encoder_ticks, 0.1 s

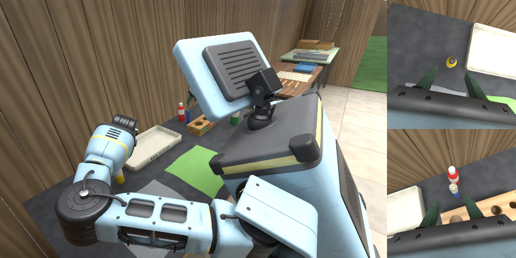R joints 106 60 -50 94 61 -89 38, 632 -447 186, 56 -13 -82, -24 -97 -1, 56. L joints 135 33 -93 95 -103 76 -124, 634 138 150, 47 -7 -88, -15 -99 -1, 66. Torso joints 323. Base. Camera 55 519 646, 44 -74 -51, -87 -50 -3
3257,2735,1484,3120,2737,1033,2482,56,3580,2426,985,3133,876,2913,637,66,323,0,0,2048

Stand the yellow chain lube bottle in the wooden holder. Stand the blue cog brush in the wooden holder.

3228,2754,1485,3131,2732,1063,2481,56,3563,2415,979,3113,865,2900,634,66,323,0,0,2048
